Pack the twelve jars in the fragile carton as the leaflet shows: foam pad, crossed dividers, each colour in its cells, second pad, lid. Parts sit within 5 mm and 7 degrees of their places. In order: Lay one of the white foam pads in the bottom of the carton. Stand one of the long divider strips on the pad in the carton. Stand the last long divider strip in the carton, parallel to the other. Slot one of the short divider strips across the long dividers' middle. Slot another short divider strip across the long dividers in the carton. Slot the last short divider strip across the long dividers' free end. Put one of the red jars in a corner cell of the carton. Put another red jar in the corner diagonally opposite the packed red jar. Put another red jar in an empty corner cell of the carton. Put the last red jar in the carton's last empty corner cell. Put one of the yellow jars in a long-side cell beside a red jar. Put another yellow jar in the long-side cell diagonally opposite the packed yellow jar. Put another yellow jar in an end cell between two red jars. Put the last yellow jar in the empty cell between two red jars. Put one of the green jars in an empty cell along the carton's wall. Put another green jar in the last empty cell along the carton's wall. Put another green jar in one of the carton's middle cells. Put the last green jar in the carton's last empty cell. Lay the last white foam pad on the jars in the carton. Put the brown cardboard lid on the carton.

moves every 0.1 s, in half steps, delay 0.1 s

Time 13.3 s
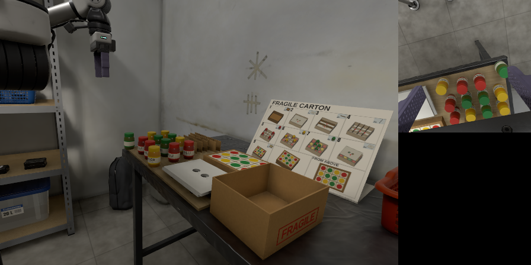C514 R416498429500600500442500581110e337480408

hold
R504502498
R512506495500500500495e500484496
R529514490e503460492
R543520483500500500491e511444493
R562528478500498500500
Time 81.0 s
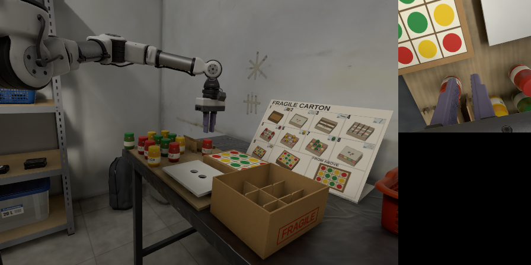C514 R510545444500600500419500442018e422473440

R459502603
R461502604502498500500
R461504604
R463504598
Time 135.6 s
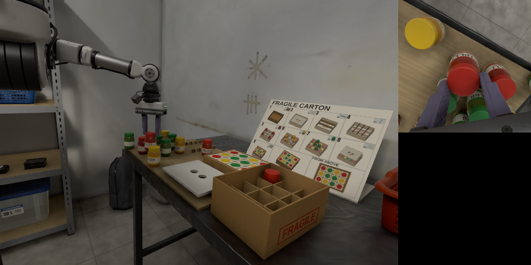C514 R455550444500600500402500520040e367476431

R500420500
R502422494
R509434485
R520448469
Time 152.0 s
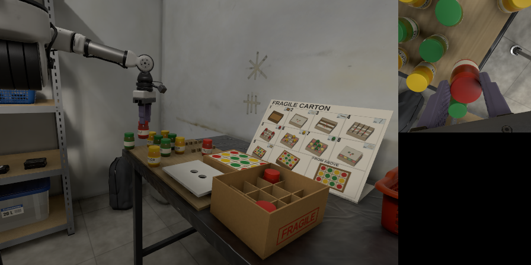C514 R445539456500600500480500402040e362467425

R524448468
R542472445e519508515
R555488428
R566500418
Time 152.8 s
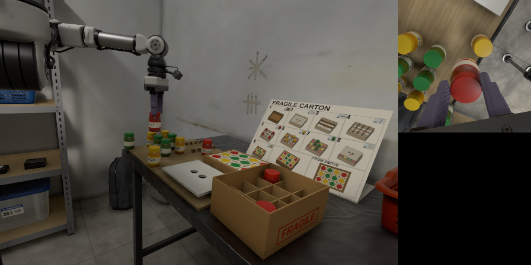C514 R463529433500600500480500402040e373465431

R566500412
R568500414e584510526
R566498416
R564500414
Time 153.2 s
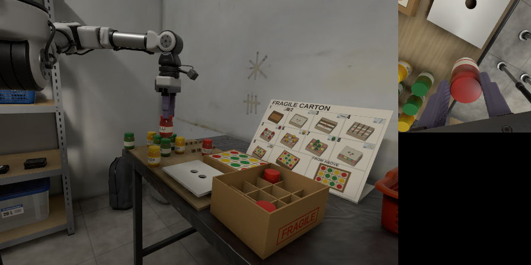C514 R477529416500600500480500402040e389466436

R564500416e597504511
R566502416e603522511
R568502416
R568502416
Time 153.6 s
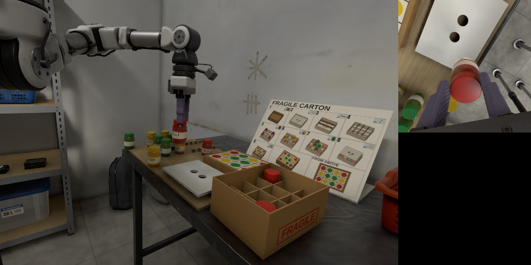C514 R490529399500600500480500402040e409467439

R568498414
R566498416
R564498416
R564496416
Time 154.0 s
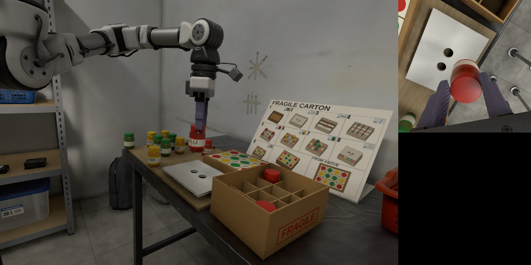C514 R503529382499600500480500402040e431465435

R564496416
R557498422
R549502431
R535508450
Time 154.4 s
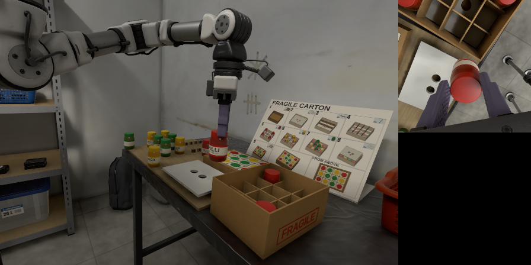C514 R516529366499600500480500402040e450464426

R526512468
R515518483
R509520491
R502522494
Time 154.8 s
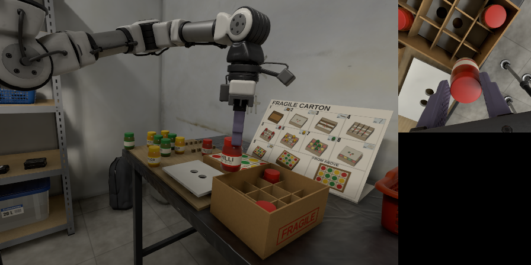C514 R522531358500600500480500402040e458465421

R502524498
R500528500e506520502
R500528500
R500528500
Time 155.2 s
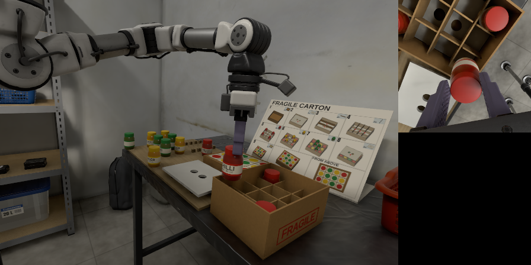C514 R523537357500600500480500402040e460468421

R500526502
R500524502
R500518500
R500510500
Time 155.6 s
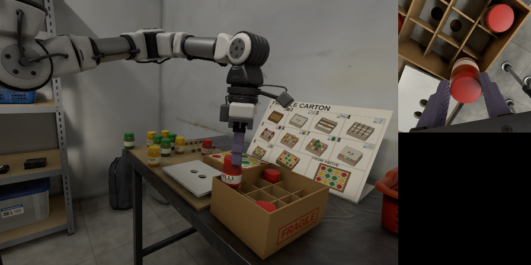C514 R523542358500600500480500402040e460471422

hold
R500500500
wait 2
R498500500
R498502500
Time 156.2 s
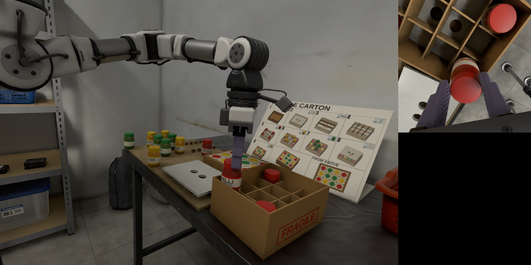C514 R523544358500600500480500402040e461472422

R498508502
R498510502
R498512500
R500514500
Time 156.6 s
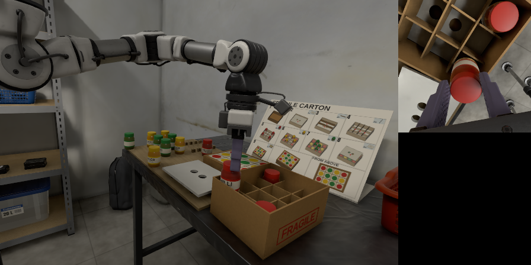C514 R522545358500600500480500402040e461472422

R500516500
R500516502
R498516500
R498516498
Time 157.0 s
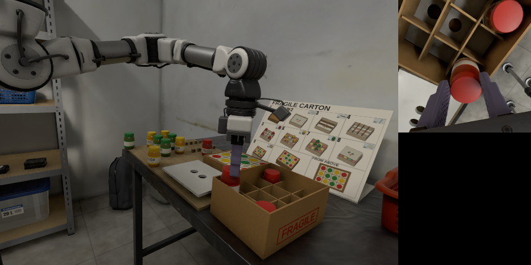C514 R522549358500600500480500402040e461474422

R500516498
R500514500
R500510500
R498506500
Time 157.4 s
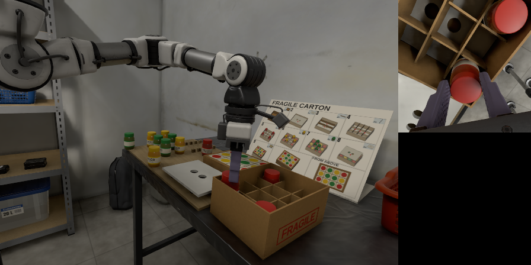C514 R522552358500600500480500402040e462475422

hold
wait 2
R500500500
R500502500
R500506500
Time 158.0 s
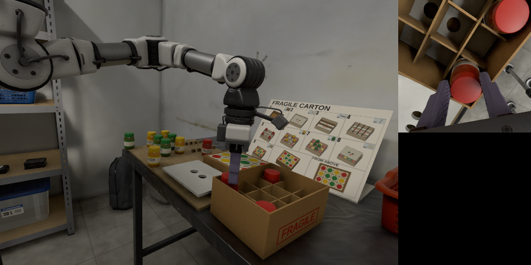C514 R522553358500600500480500402040e462476423

R502506500
R502506500
R500506500
R500508500
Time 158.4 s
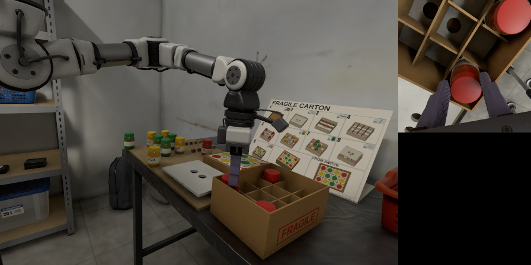C514 R522554358500600500480500402040e462476422

R500508500
R500510500
R498510500
R498510500
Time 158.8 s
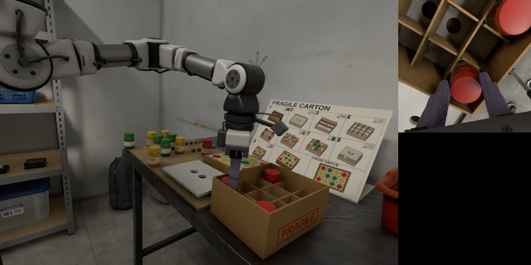C514 R522556358500600500480500402040e462477423

R500508500
R500508498
hold
R500502500
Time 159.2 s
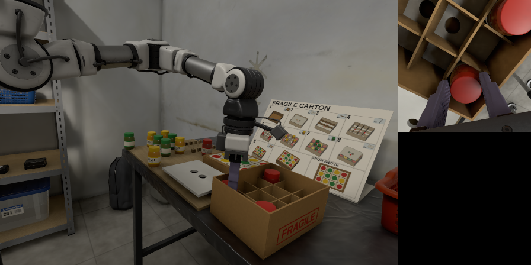C514 R522558358500600500480500402040e463478423

hold
hold
R500502500500500500514
R500502500500500500503
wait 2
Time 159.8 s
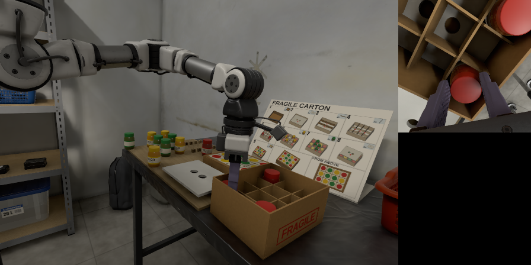C514 R522558358500600500480500402045e463479423

hold
R500500500
hold
hold
R502496500
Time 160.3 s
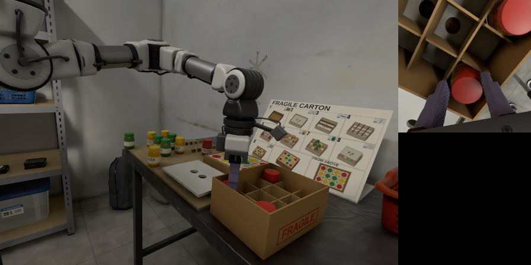C514 R522558358500600500480500402043e463479423

R504492500
R504486500
R504482498
R502478498
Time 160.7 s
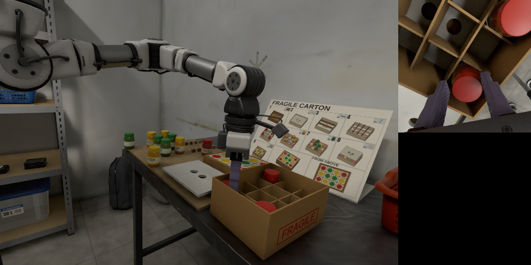C514 R523556358500600500480500402043e463478422

R500474498
R500468500
R500464502
R499458510
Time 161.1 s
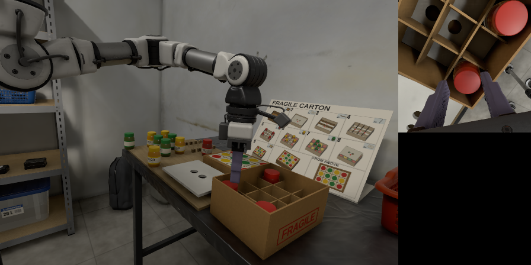C514 R523551357500600500480500402043e462475422

R498456524500500500511
R494466554
R492484584
R489498603
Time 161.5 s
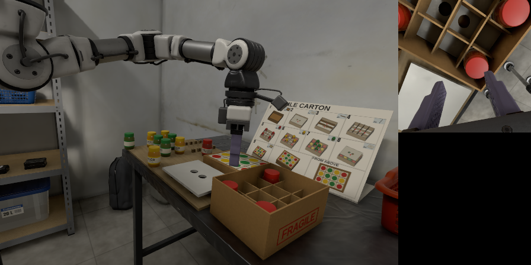C514 R522543365500600500480500402054e458472424

R486502611
R488504611
R490502610
R490504610
